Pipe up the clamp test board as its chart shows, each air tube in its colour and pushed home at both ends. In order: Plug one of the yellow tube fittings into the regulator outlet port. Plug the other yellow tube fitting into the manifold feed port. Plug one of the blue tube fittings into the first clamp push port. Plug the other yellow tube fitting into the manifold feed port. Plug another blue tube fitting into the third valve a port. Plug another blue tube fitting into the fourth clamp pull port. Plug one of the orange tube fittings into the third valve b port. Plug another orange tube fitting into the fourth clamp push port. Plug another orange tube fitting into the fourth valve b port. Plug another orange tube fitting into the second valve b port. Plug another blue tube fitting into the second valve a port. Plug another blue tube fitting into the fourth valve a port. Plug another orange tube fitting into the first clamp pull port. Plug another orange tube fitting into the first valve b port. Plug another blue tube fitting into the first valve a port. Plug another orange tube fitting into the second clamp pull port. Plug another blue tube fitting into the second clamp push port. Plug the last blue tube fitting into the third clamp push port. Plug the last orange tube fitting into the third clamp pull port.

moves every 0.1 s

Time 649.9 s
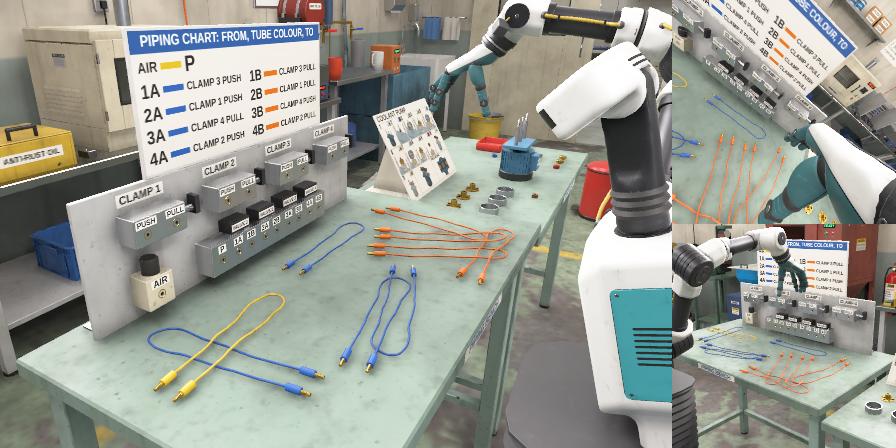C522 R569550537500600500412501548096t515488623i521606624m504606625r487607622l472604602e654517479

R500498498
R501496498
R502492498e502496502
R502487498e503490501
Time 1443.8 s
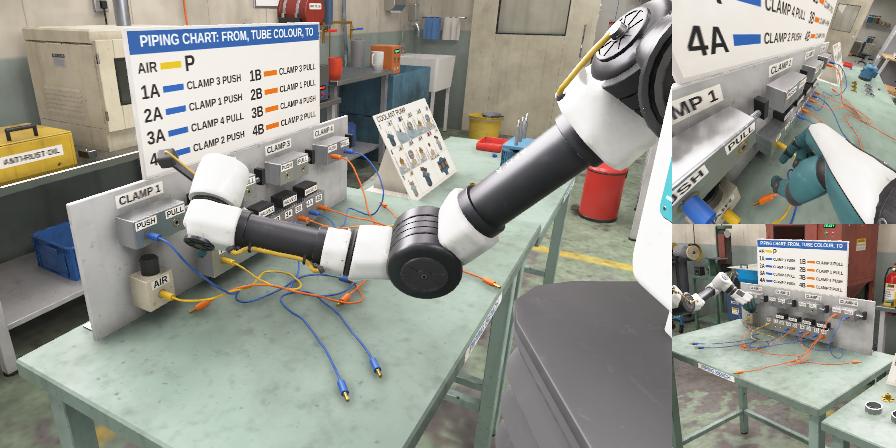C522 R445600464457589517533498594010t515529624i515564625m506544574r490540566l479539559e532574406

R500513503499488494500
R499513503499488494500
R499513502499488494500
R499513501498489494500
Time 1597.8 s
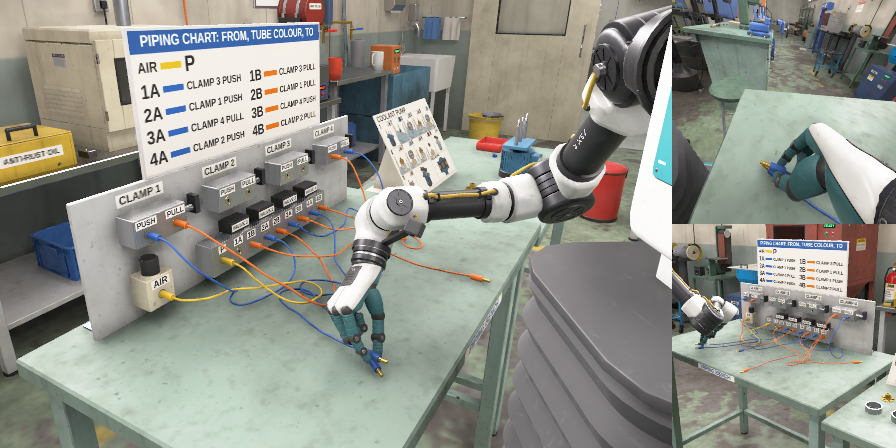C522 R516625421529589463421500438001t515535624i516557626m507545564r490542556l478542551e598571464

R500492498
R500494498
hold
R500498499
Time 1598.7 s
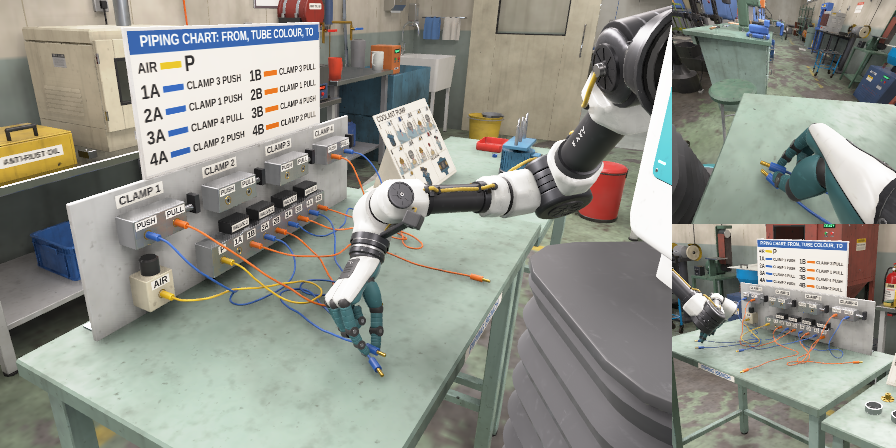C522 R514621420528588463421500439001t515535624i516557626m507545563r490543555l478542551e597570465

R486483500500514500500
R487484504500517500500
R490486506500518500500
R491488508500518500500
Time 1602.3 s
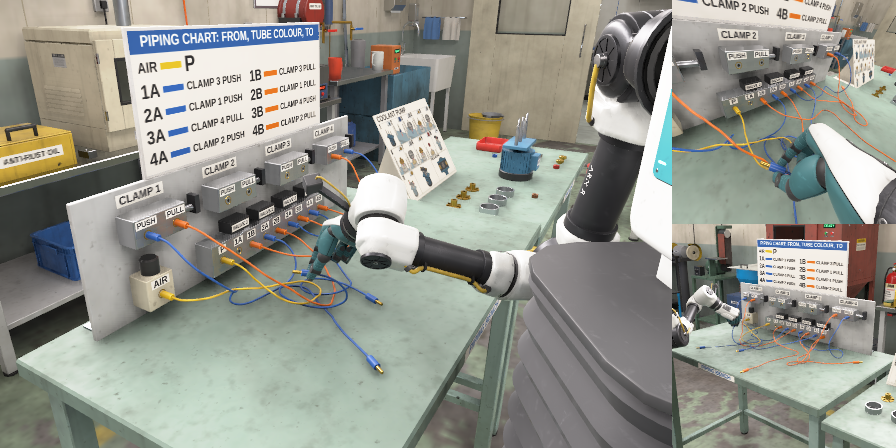C522 R491607456453588500502501600001t515535624i516557626m507545563r490543555l478542551e589593424

R494499511500518500500
R494500512500518500500
R494500511500516500500
R497499507500510500500
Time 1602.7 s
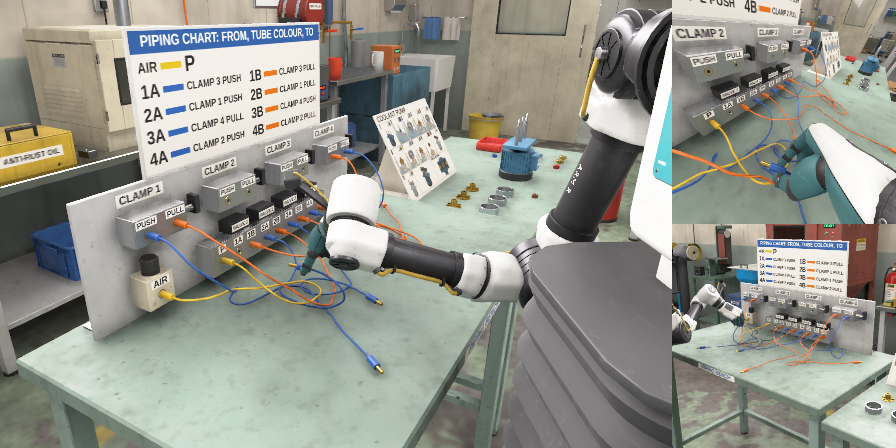C522 R489608461454588510524501597001t515535624i516557626m507545563r490543555l478542551e579592422

hold
hold
R500498499501500500500
Rt502513496i502487495
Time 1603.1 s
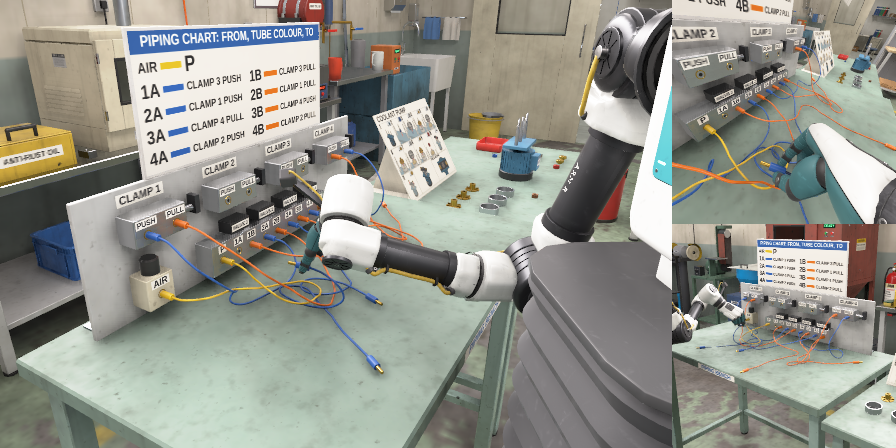C522 R489608462455588513530501595001t515535624i516557626m507545563r490543555l478542551e578592422

hold
hold
R499499505500501499500
R497499511500502499500
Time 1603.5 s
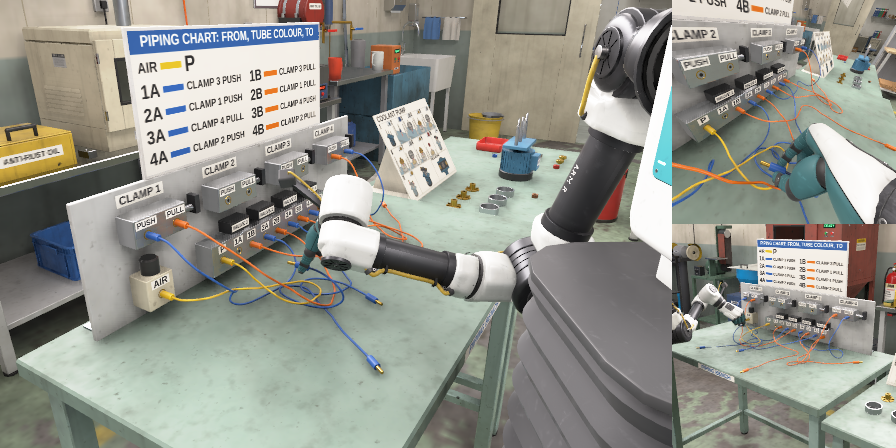C522 R488608463455589514530501595001t515535624i516557626m507545563r490543555l478542551e577592423

R493500517500503500500
R491502520499505500500
R489502521499506499500
R488502520500507499500
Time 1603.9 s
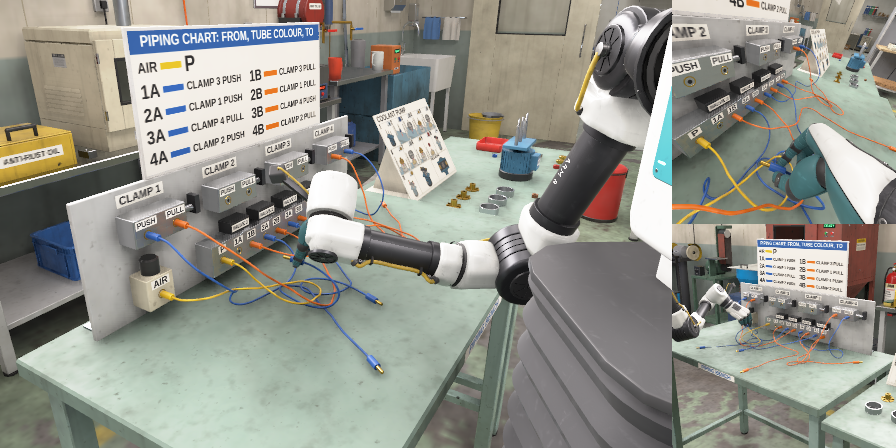C522 R485609471457589515536501593001t515535624i516557626m507545563r490543555l478542551e572589429

R486502519500507499500
R485504518500507499500
R484505518500506499500
R483506517500506499500
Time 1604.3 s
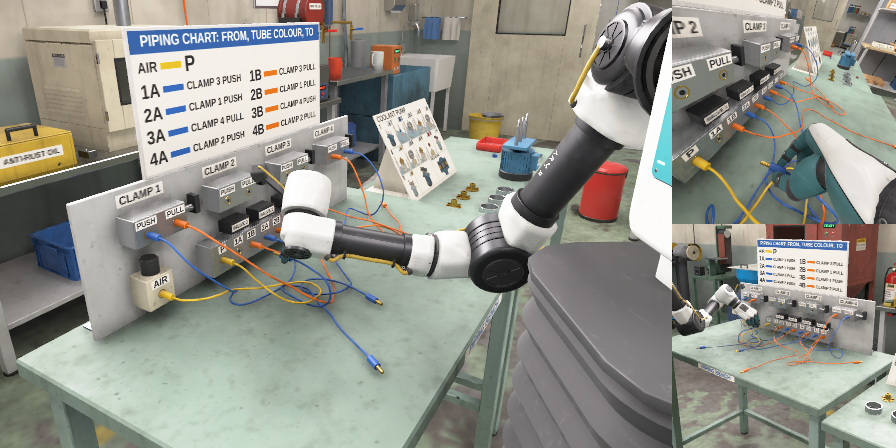C522 R479611480460590519545501589001t515535624i516557626m507545563r490543555l478542551e563586431

R482505516500505499500
R483505515500504500500
R483506515
R483506514
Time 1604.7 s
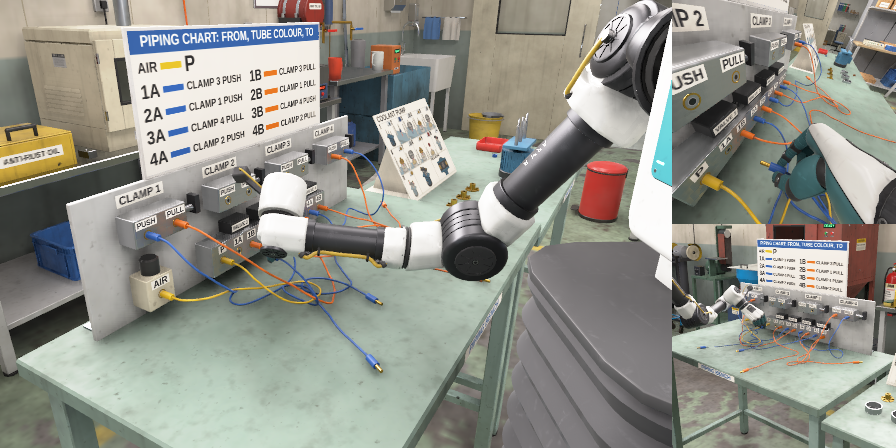C522 R471615487462590521550501586001t516535624i516557626m507545563r490543555l478542551e553581432

R483505512
R485503510
R488502507
R491501504500500500500
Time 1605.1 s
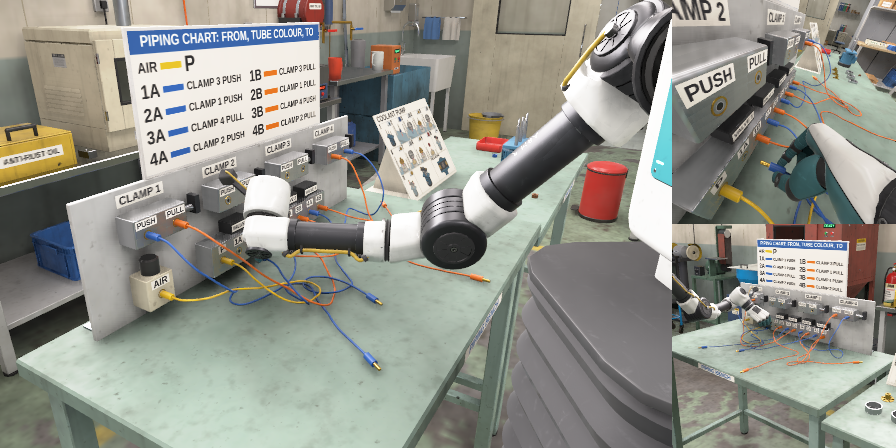C522 R464617491462590521550501586001t516535624i516557626m507545563r490543555l478542551e546576432

R496500502
hold
hold
hold
hold
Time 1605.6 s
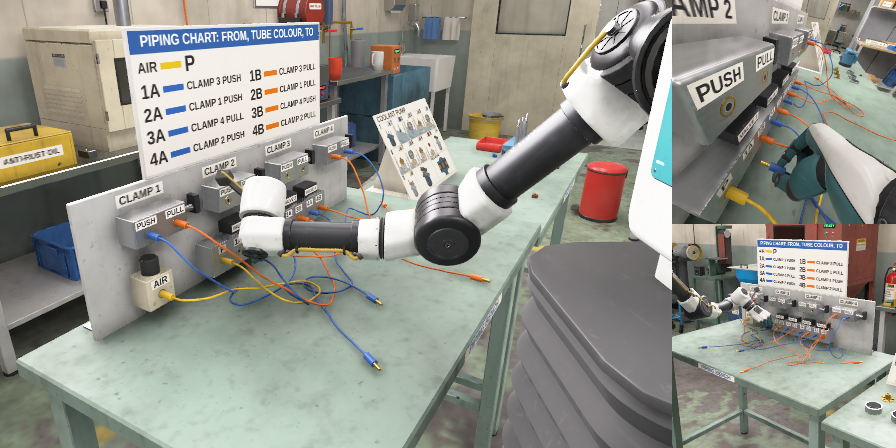C522 R463618492462590521550501586001t516535624i516557626m507545563r490543555l478542551e544575432

hold
hold
R501497499
hold
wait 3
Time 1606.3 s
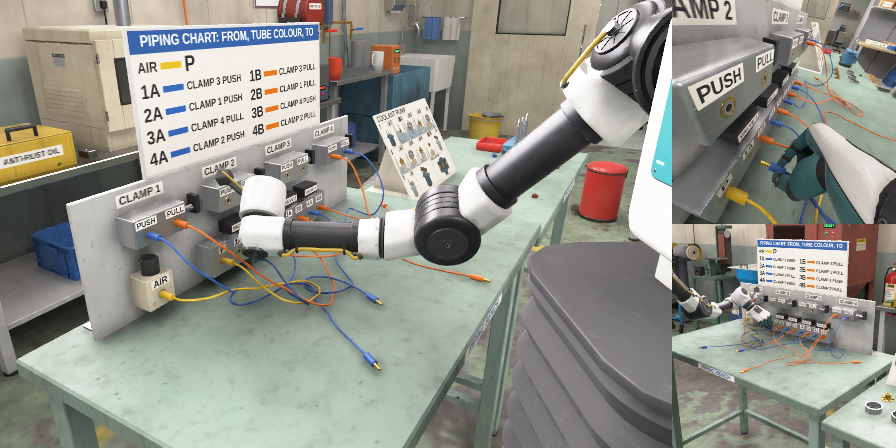C522 R463618492462590521550501586001t516535624i516556626m507545563r490543555l478542551e544575432

R497497501501499501500
R494496503501498502500
R492496504
R494497503501499501500
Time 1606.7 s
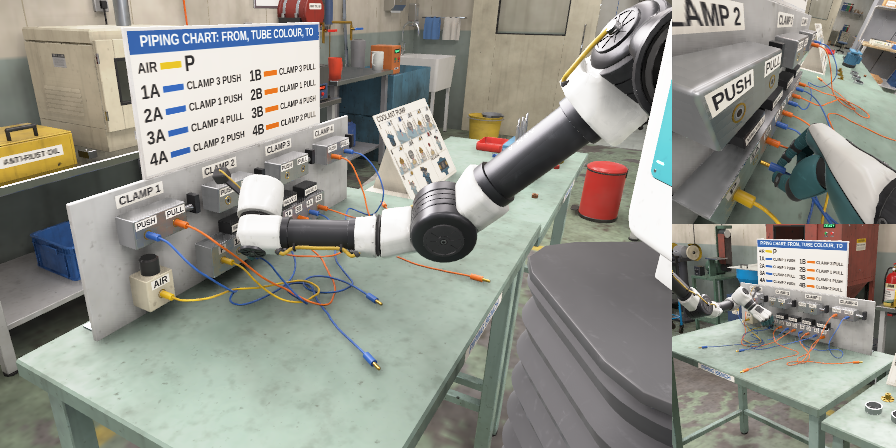C522 R460617494461589521549501587001t516535624i516556626m507545563r490543555l478542551e543574432

R496497501
hold
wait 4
R501498500
hold
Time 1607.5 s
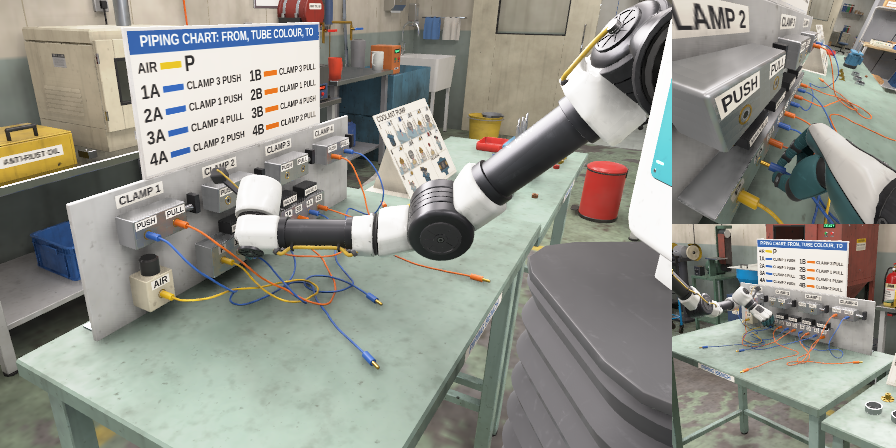C522 R459617494460589521548501588001t516535624i516556626m507545563r490543555l478542551e542573432

R500498501
R499498501
R498498501
R498498501
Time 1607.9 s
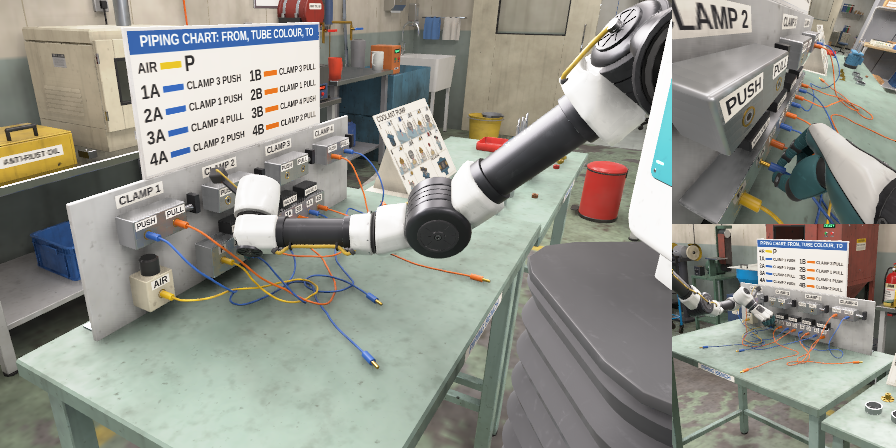C522 R459617495460589521548501587001t515535624i516556626m507545563r490543555l478542551e541572432

hold
hold
hold
hold
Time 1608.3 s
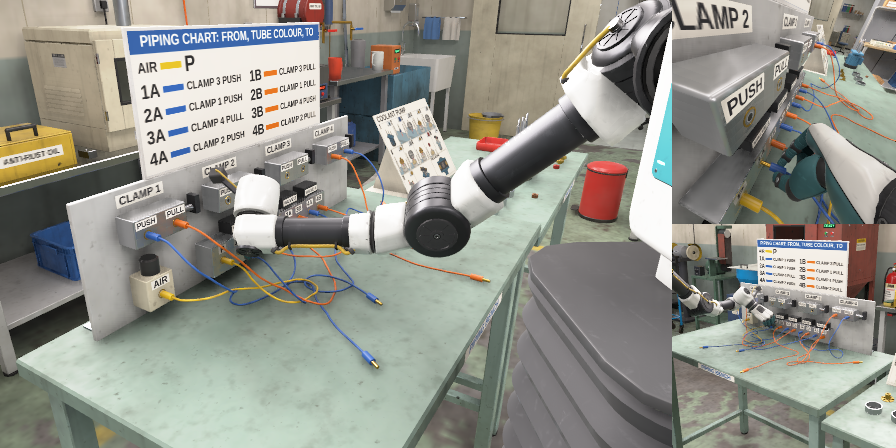C522 R459617495460589521548501587001t515535624i516557626m507545563r490543555l478542551e540572432

hold
R502497499
R503497498499500501500
R505498498497500501500
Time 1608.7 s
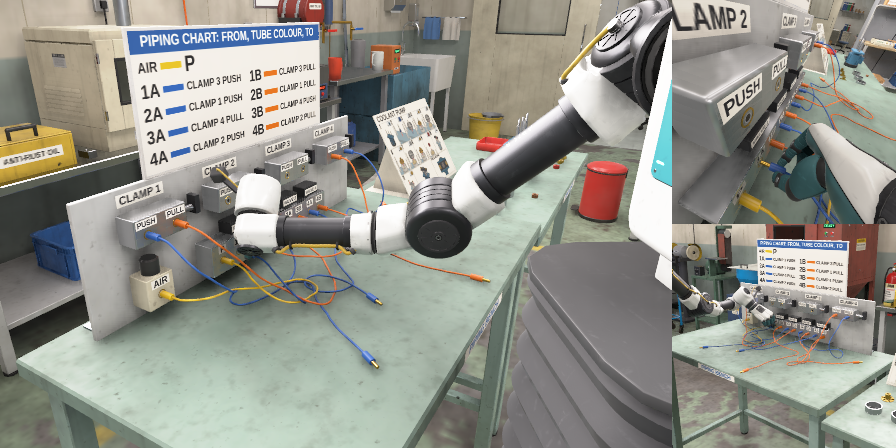C522 R459617495460589520548502587001t516535624i516557626m507545563r490543555l478542551e541572432

R505499498495500501500
R504499498493500501500
R502499499493500501500
hold
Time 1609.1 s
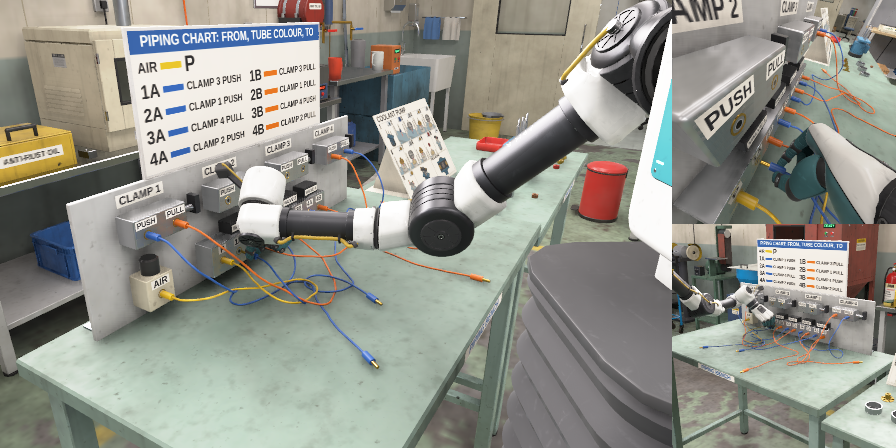C522 R460618494458590513548510587001t516535624i516557626m507545563r490543555l478542551e542573434

R501498499
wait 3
R501498500
R501498501
R500498501
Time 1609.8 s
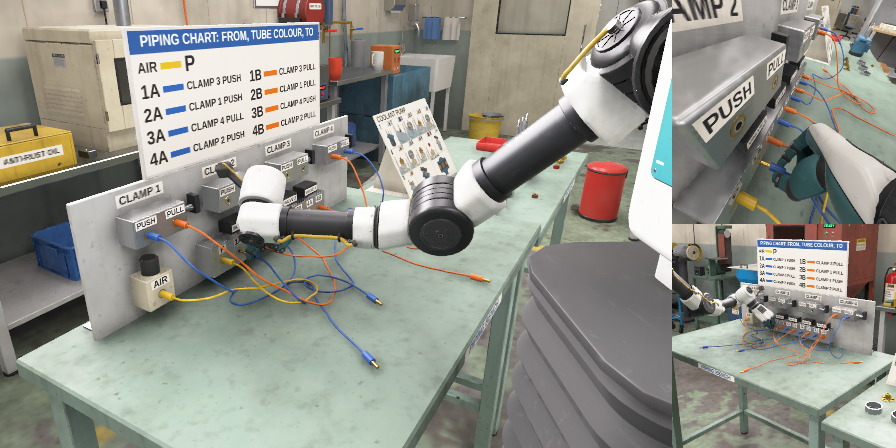C522 R460618494459590512548510587001t516535624i516557626m507545563r490543555l478542551e542572434

R499497501
R498497501
R498497501
hold
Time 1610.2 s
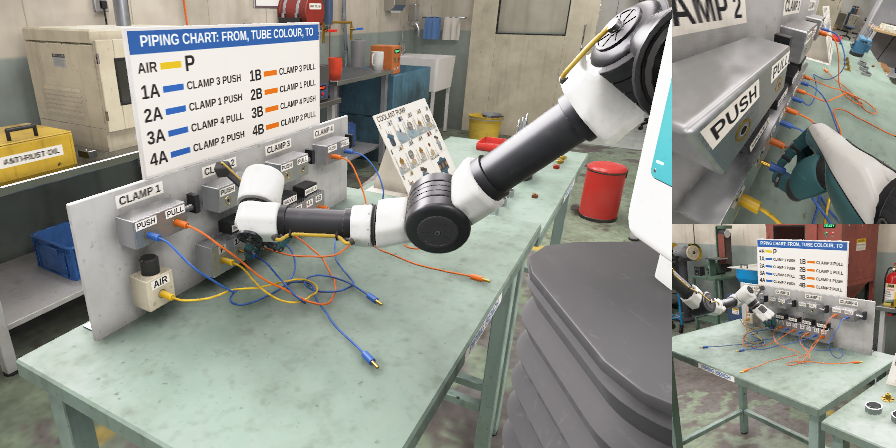C522 R459618495459590512548510587001t516535624i516557626m507545563r490543555l478542551e541571434

R500498500
hold
hold
hold
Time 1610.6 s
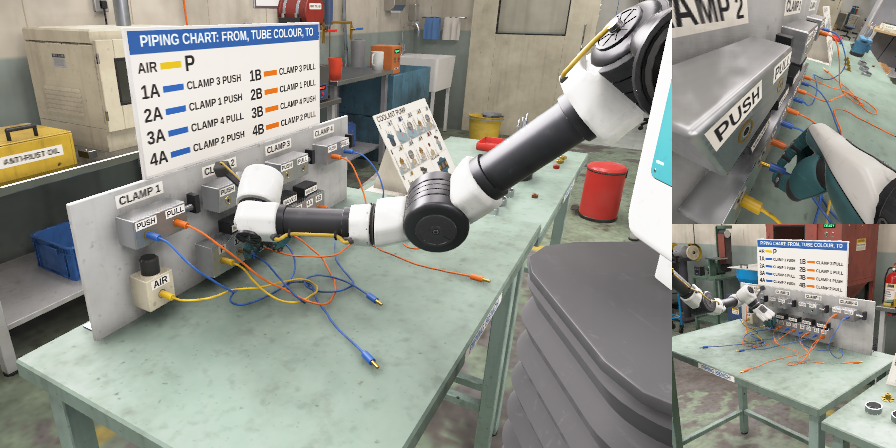C522 R459618495459590512548510587001t515535624i516556625m507545563r490543555l478542551e541571434

hold
R500497499
R499497499
R498497499
R498498500
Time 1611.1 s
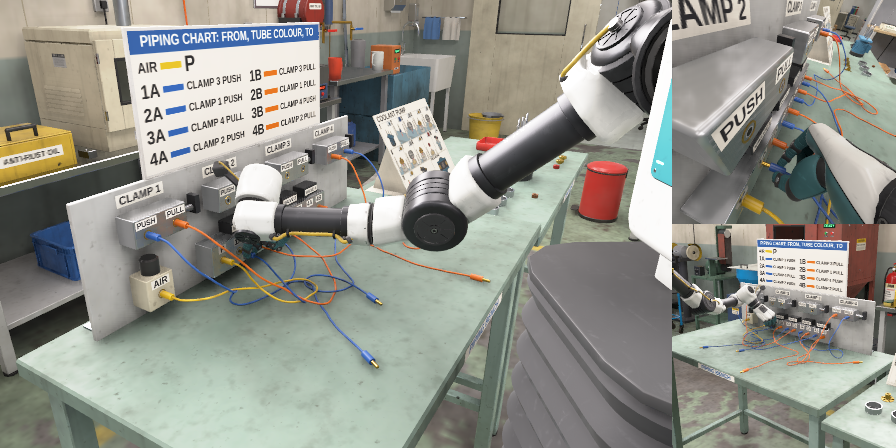C522 R458618495459590512548510587001t515535624i516556625m507545563r490543555l478542551e540570434

hold
hold
hold
R499497500
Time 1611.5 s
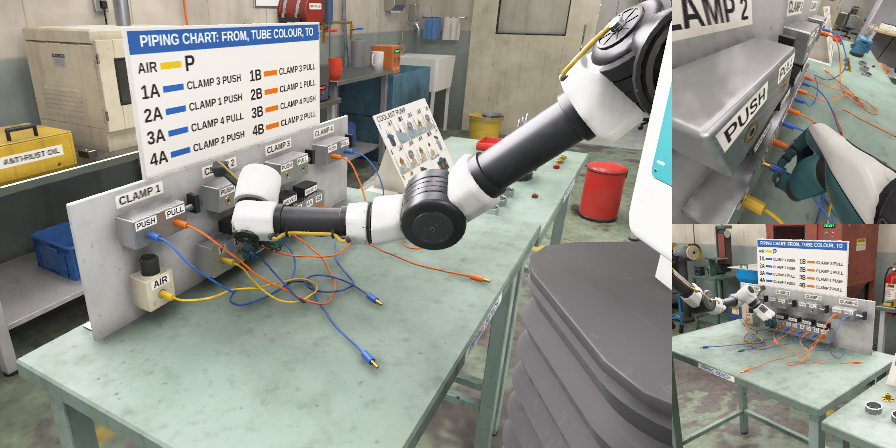C522 R458618496459590512548510587001t515535624i516557625m507545563r490543555l478542551e539570434

R498497500
R498497500
R498497501
R498497501
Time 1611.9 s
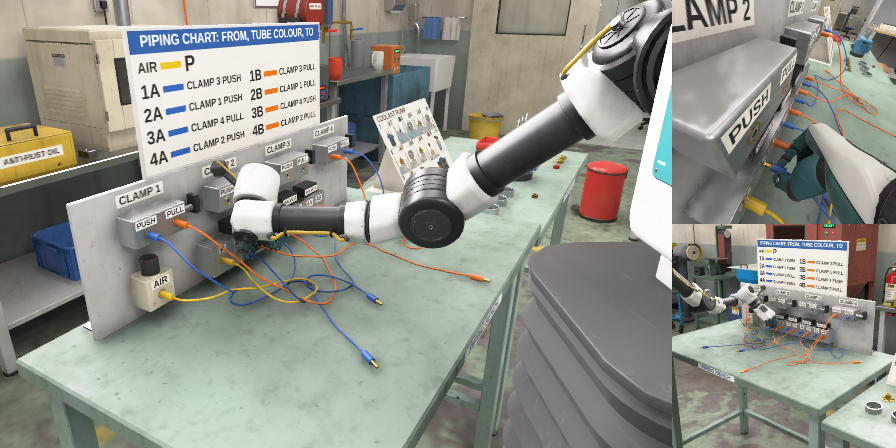C522 R457617496459590512549510587001t514535624i516557626m507545563r490543555l478542551e538569434

hold
hold
Rt504516495i503486495
Rt504519493i503483493
R498498500
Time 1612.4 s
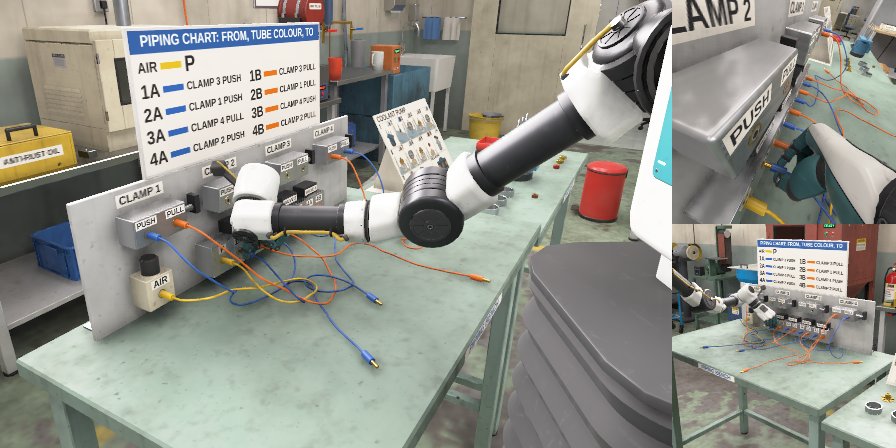C522 R457617496459590512548510587000t514535624i516557626m507545563r490543555l478542551e538569434

R497498501i503482493
R496498501t505519493
R496498501
hold
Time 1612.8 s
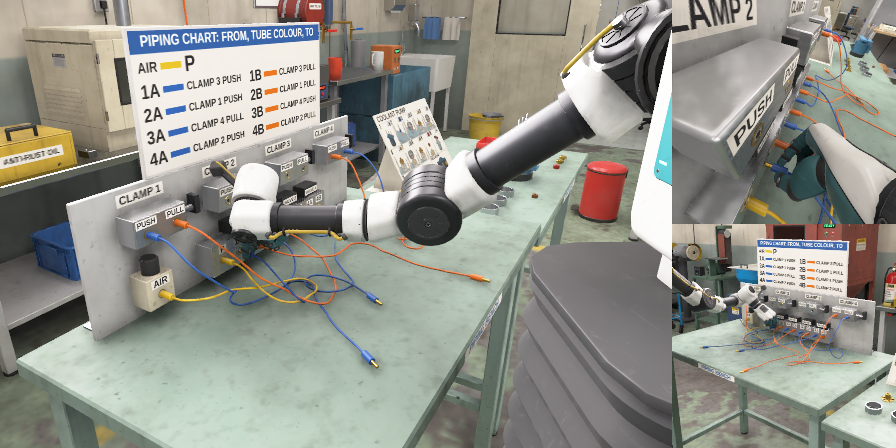C522 R457618496459590512549510587000t513536624i517557626m507545563r490543555l478542551e537568434

hold
R498498500
R499497499
R499497498t507518493
R499497498
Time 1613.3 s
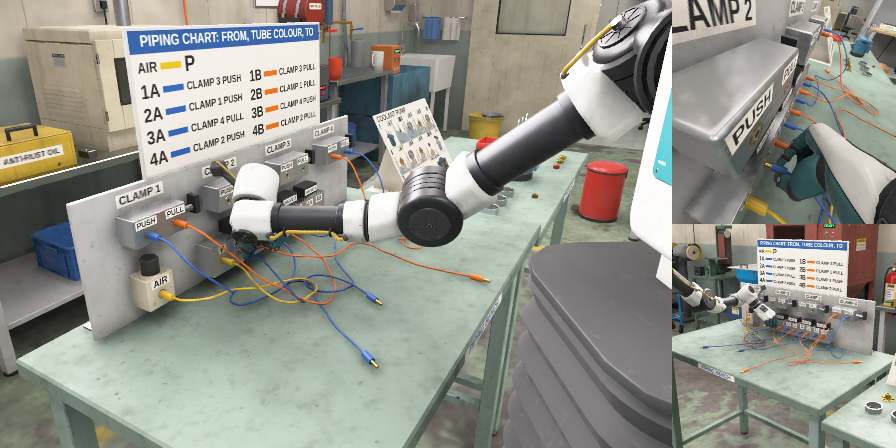C522 R457618496459590512549510587000t514536624i517557626m507545563r490543555l478542551e538569434

R498497498
R497497499
R497497500
R497497501
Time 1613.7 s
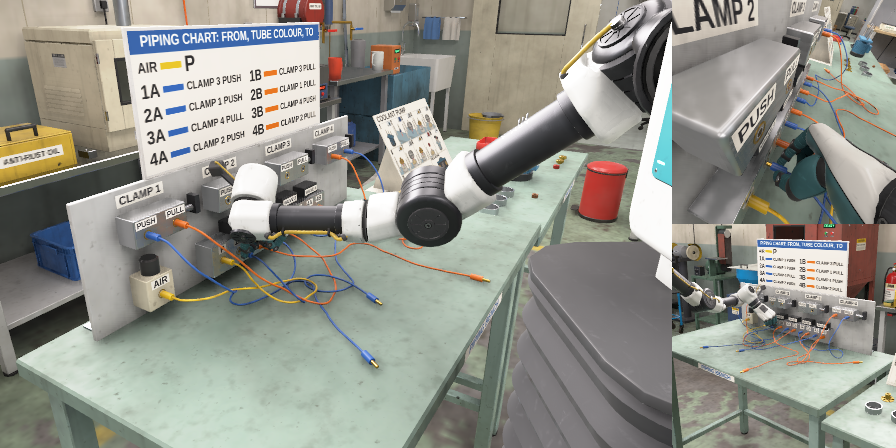C522 R456617496459590512549510587000t515536624i517558626m507545563r490543555l478542551e537568434

hold
hold
hold
R499498500
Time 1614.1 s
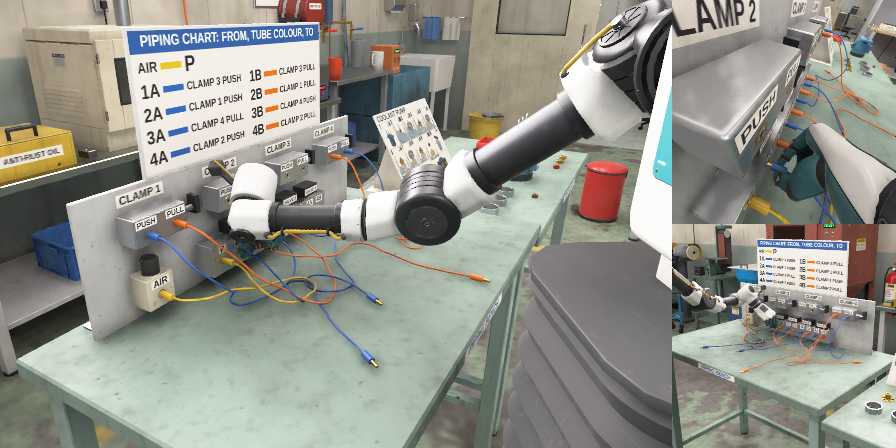C522 R456617496459590512549510587000t515536624i517558626m507545563r490543555l478542551e537568434

R500498499
R501498499t506517494
R501498499
R501498499
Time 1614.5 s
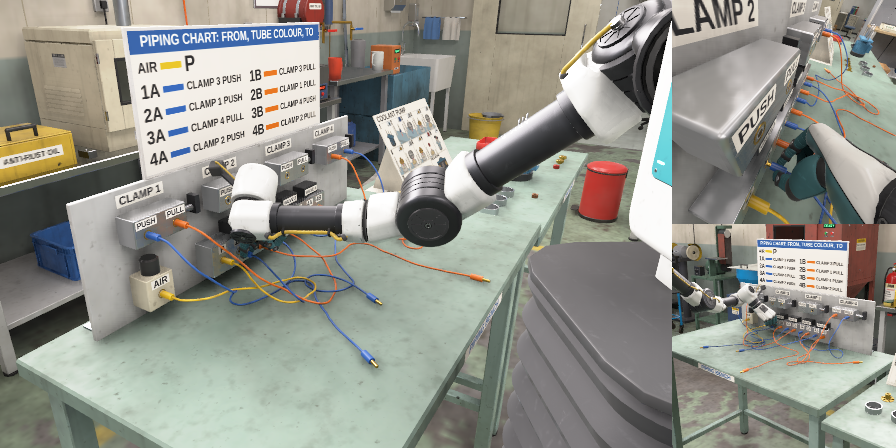C522 R456617496459590512548510587000t516536624i517558626m507545563r490543555l478542551e538568434

hold
hold
Rt502509497i500490496
Rt500501500i500501500
Rt500498500i500502500
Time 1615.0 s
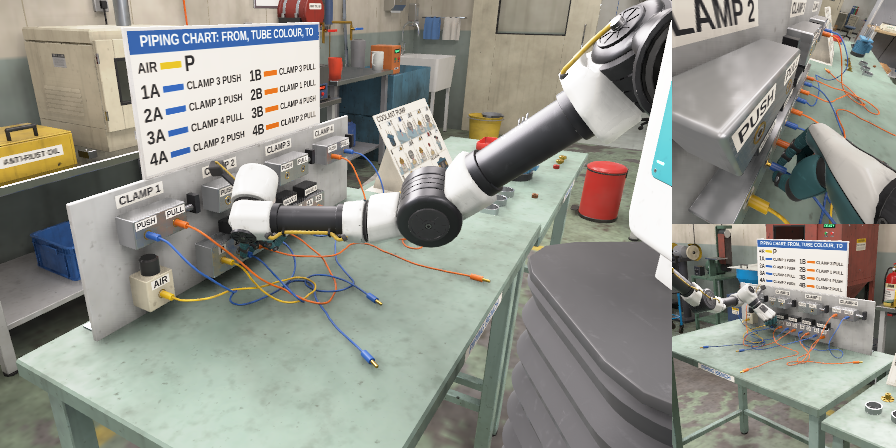C522 R456617496459590512548510587001t516535624i516558626m507545563r490543555l478542551e538568434

Rt501496500i501504500
Rt500494500i499506500m500500502r500499502l500499501
Rt500494500i499506499m500500504r500496503l501497503
Rt499498500i498503499m500500506r500499505l501498505
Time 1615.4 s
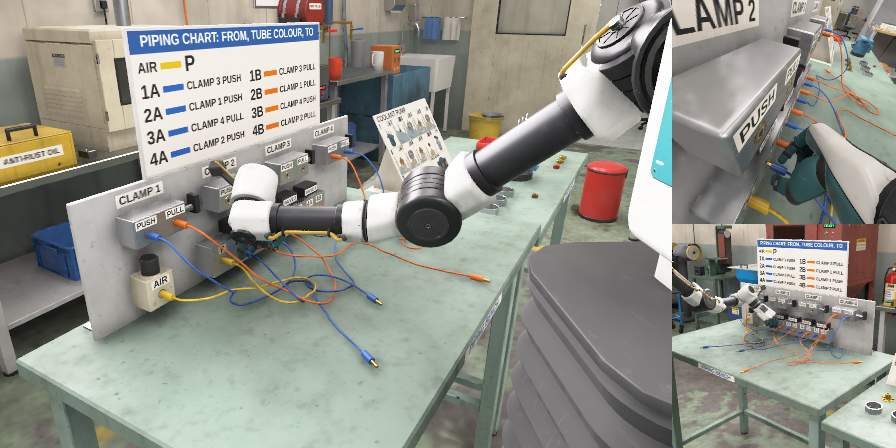C522 R456617496459590512548510587010t516530624i516564626m507545565r490542557l478540552e538569434

Rr500499504l500499504
Ri499499500m499499506r500500507
Rr500499505l500501503
R503498498501501500500m500499504r500500504
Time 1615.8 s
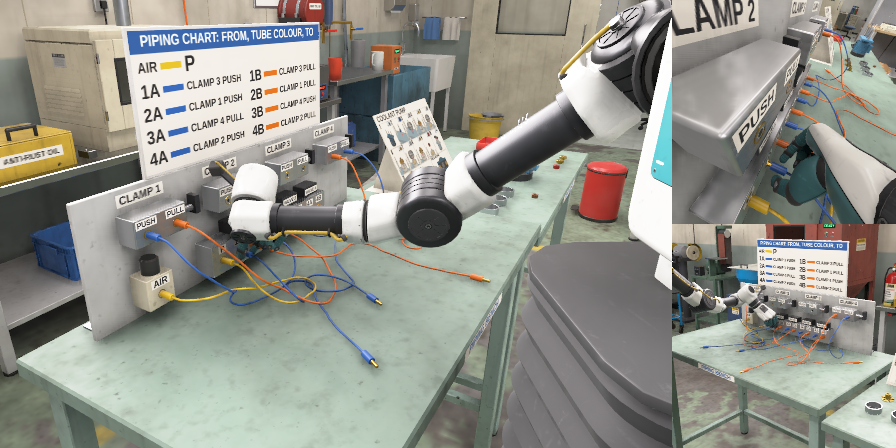C522 R456617496459590512548510587010t515530624i515565625m506544572r490540564l478539556e538569434

R506498495503504500500m500500502l500500502
R508498493506506500500m500500502r500500501l500500501
R509497493507507500500
R508497494506506500500l501500501
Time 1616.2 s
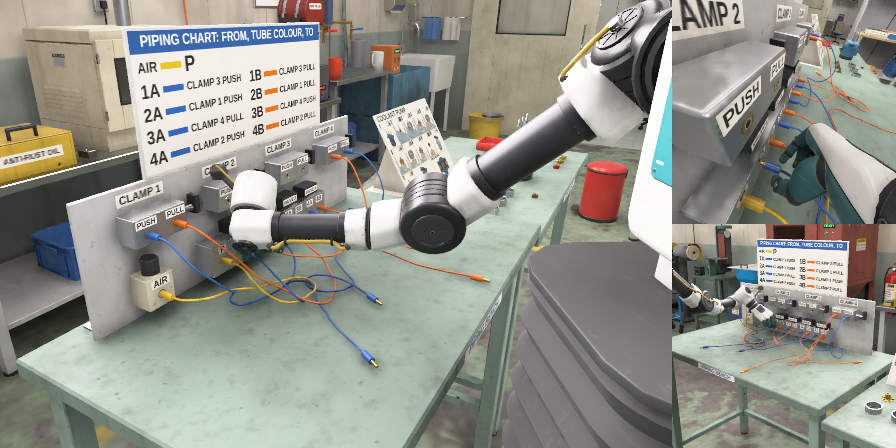C522 R458617495460589520553506584009t515530624i515564625m506543574r490540566l478540558e539571431

R506498495504505500500
R504498497502504500500
R503498498l500499501
R501498499501500500500
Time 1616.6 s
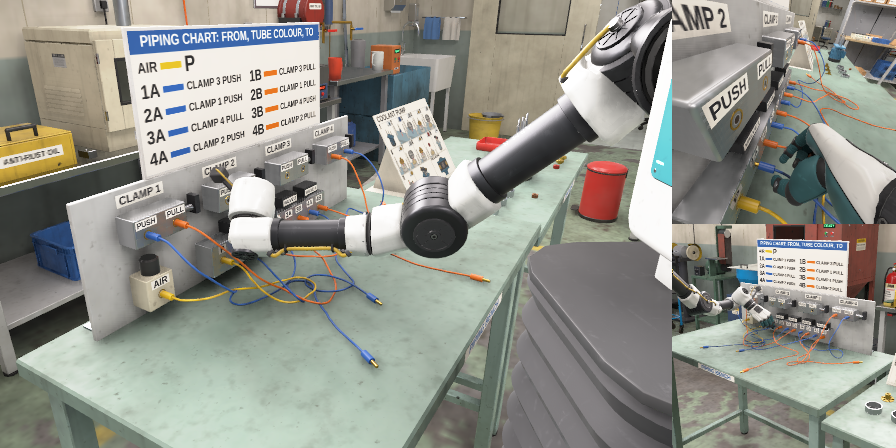C522 R460617494461588527559501581009t515530624i515564625m506543574r490540566l479539559e539571430

hold
hold
R502498498t500504500i501495500
R502499497
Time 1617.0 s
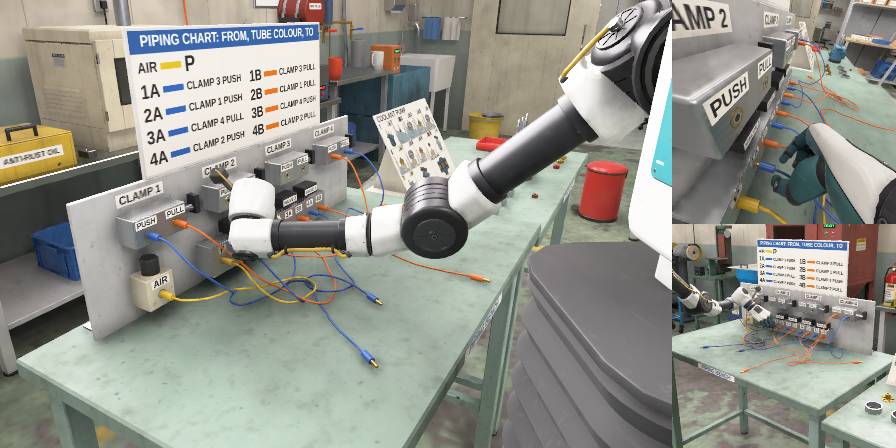C522 R460617494461588527559501581009t515530624i515564625m506543574r490540566l479539560e539571430

R502499497
Rt500503500i500495500
Rt500503500
Ri500495500
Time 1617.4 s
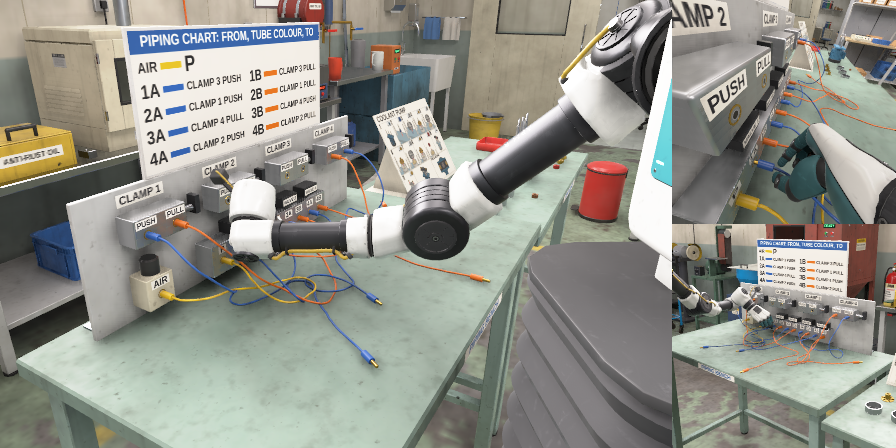C522 R461617493461588527559501581001t515535624i516557626m506543574r490540566l479539560e539572430

Rt500503500i501495500
Rt500503500i501495500
Rt500503500i501495499
Rt500504500i501494499
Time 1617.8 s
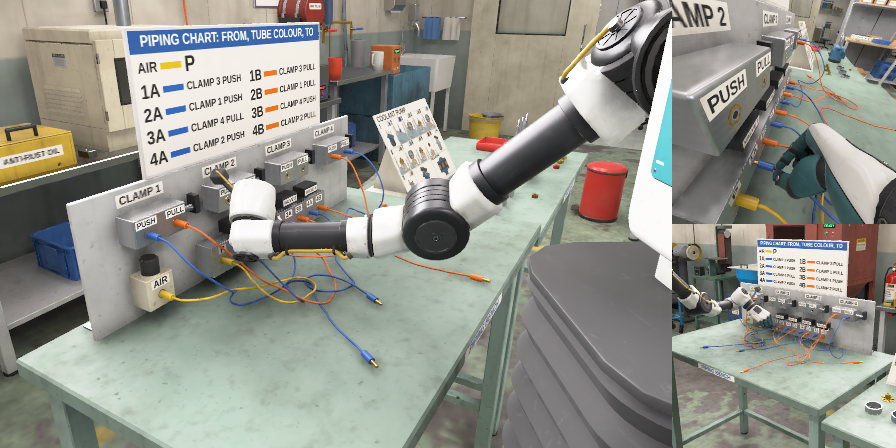C522 R461617493461588527559501581000t516537624i517553626m506543574r490540566l479539560e539572430

Rt499505500
Rt499505500
Rt499506499i500494498
R500499500t500510497i501490497m500500499r500500499l500500499
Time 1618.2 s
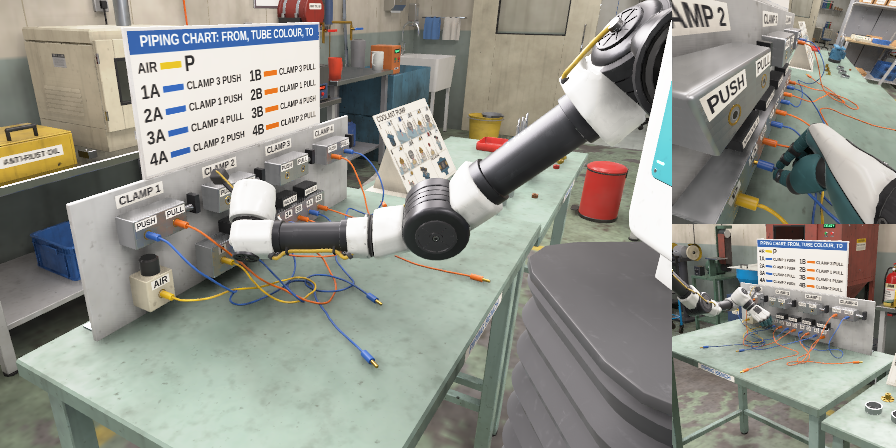C522 R461617493461588527559501581000t515539625i516554626m506543574r490540566l479539560e539572430

R499499500t502520492i504479491m500500497r500500497l500500498
R498498501t503529486i506469485l501500497
R497498501t503530486i506468484m500500497r500500497
R496497501i506469484m500500497r500500497l501501497
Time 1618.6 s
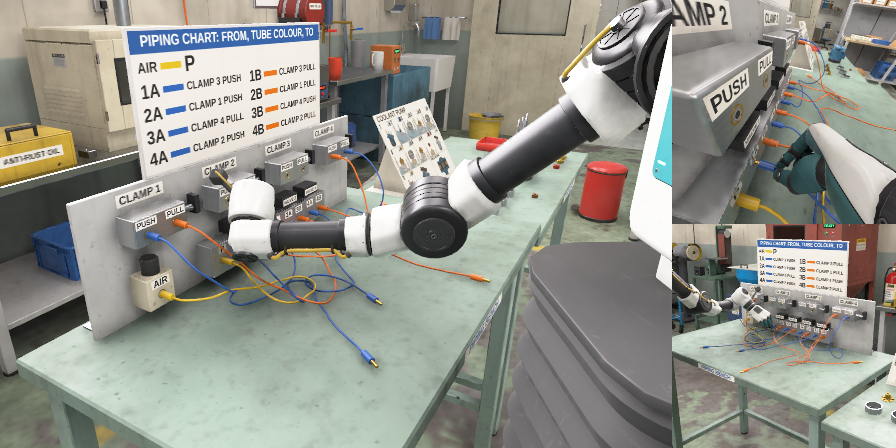C522 R460618493462588527559501581000t515539625i516552626m506543571r490540563l479539557e538571430

R495497501m500500497r500500497
R494497502m500500497r500500497l500500498
Rm500500497r500500497l500500498
R493497502500500501500m500500497l500500498
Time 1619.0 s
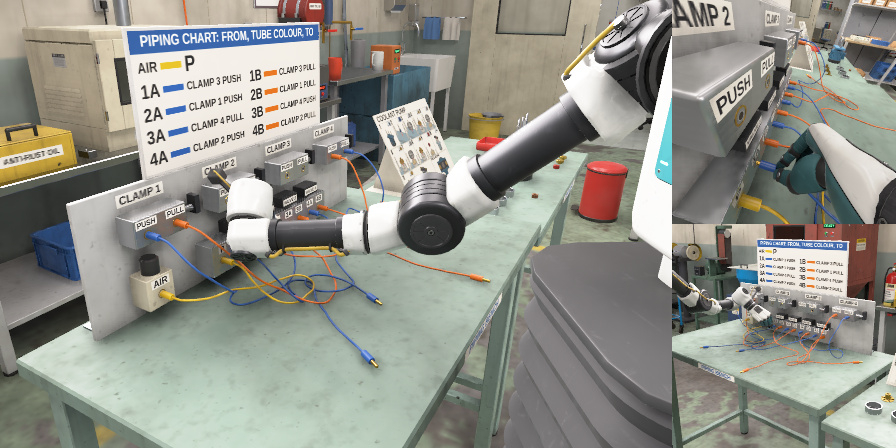C522 R460617493462589527559500581000t515539625i516552626m506544568r490540560l479539554e537570429

R492497502m500500497r500501497l500501498
R491497503m500500497l500501498
R490497504
R489498504m500501498r499501499l500501499
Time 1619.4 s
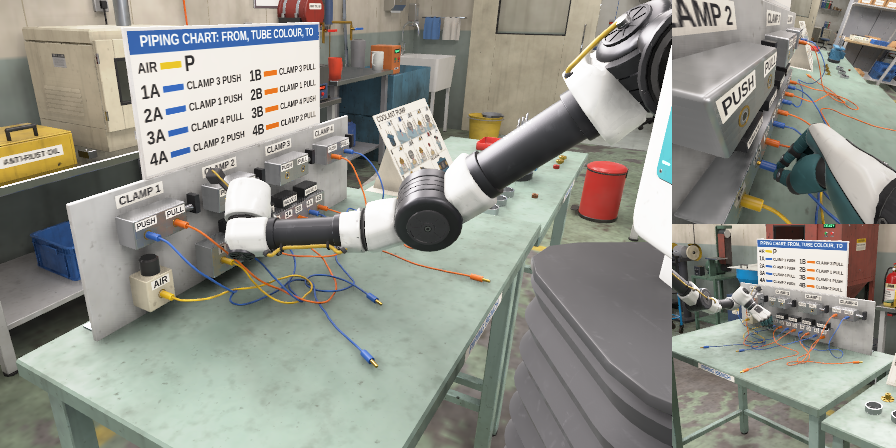C522 R459618493463589527559501581000t515539625i516552626m506544564r490541557l479540552e535568429

R488497504
Rm500501499r500501499l500501499
Rt504530486r500502499
R492499503
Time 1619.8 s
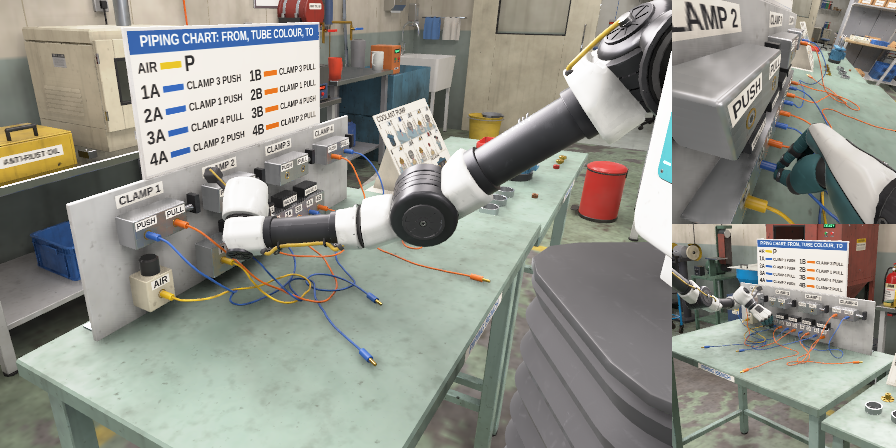C522 R458617494463589527559500580000t515539625i516553626m506545563r490542556l478542551e533566429

hold
hold
R494499501
R496499501
R497499500
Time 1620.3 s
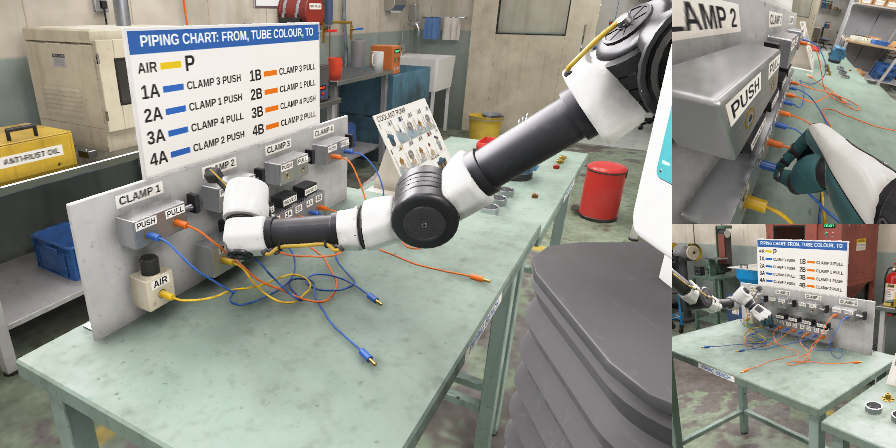C522 R458617494462589527559501581000t515539625i516553626m506545563r490543556l478542551e534567429

R499499500
R500499499
R501499499
R501499498
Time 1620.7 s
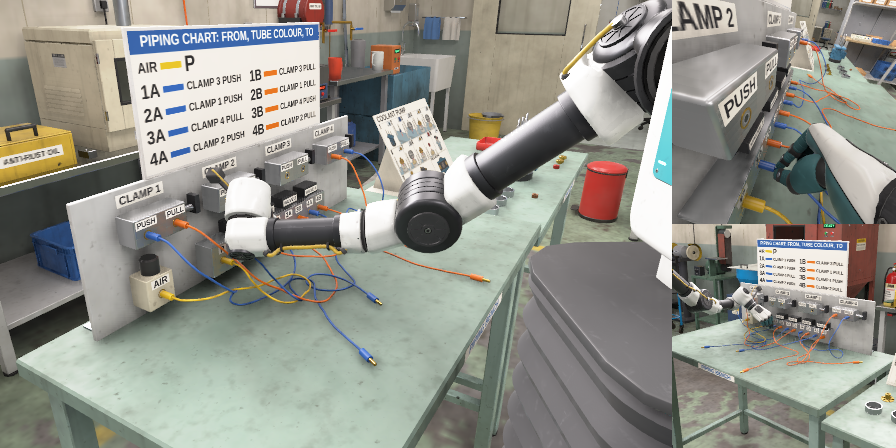C522 R459617494462588527559501581000t515539625i516553626m506545563r490543556l478542551e536569430

R502499498
R503499498
R503499498
hold
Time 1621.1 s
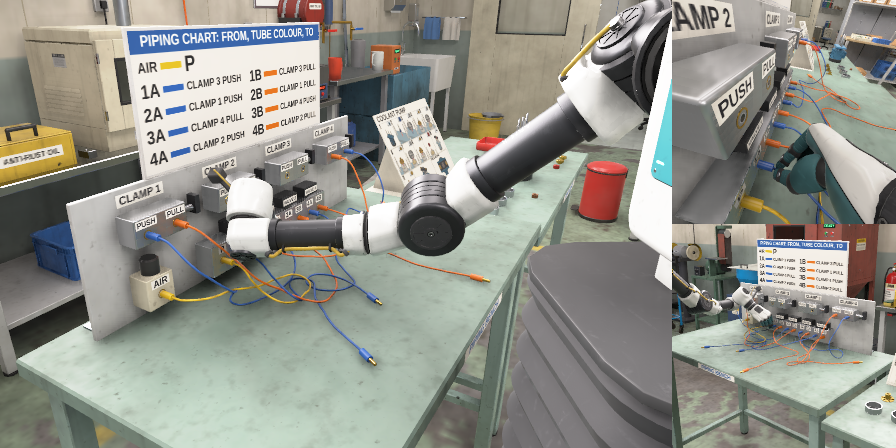C522 R459617494461588527559501581000t515539625i517553626m506545563r490543556l478542551e538570430

Rt503528487i505472486
Rt503530486i506469484
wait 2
Rt503527488i505473487m500500501r500500501l500500501
Rt501512494i502488494m500499505r500499502l500500503
Rt500494499i499511501m500499509r500498505l501498507
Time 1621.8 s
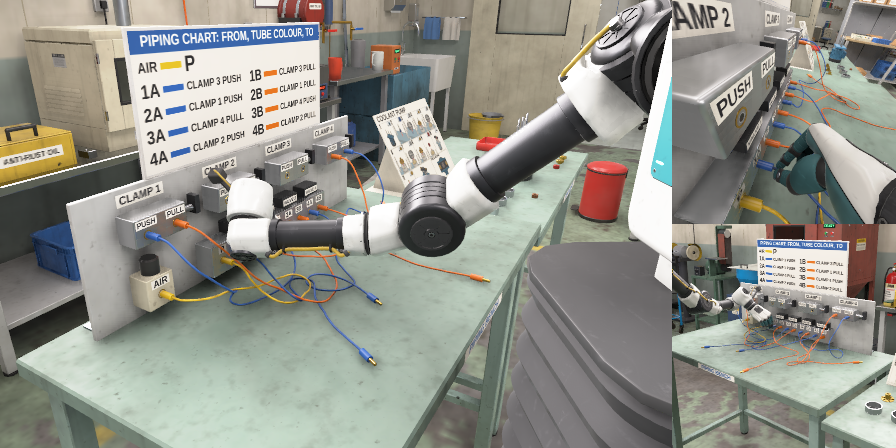C522 R459617494461588527559501581000t515539624i516554626m506544566r490542557l478542553e538570430

Rt500488500i499514500m500501508r500498508l501498504
Rt500486500i499515499m500500504l500499503
Ri499508499m500500502r500499505l500500502
R501497499t500497500r500500502
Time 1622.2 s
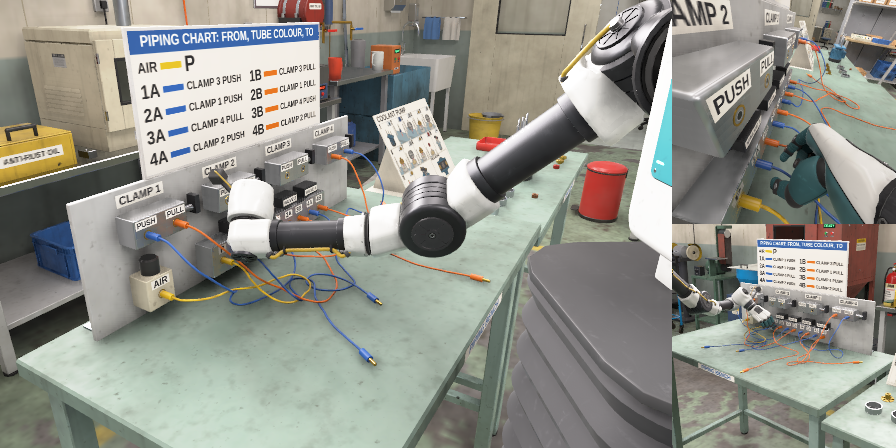C522 R460618493461588527559501581015t515526624i515568625m506544572r490540565l478540557e538571430

Rm500500502
Ri500499500l500500501
R501497499
R502494498m500500501
R503490497
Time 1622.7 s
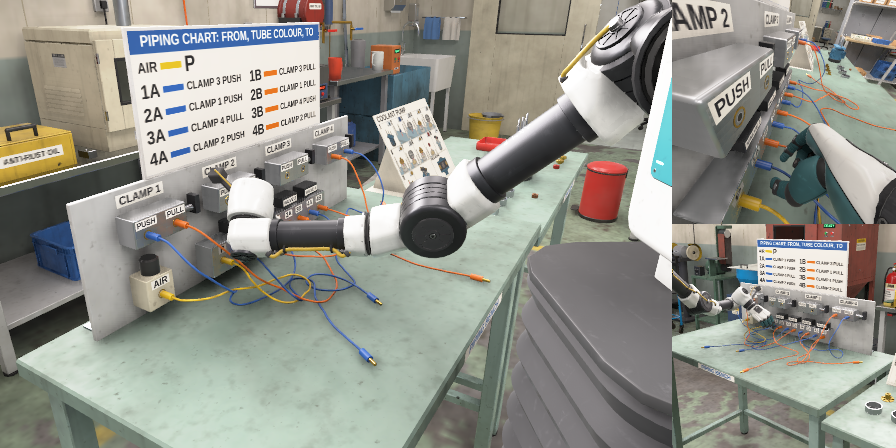C522 R460617493461588527559501581014t515527624i515567625m506544574r490541566l478540559e538571430

R506485496l501499501
R510480494
R514478492
R517477489
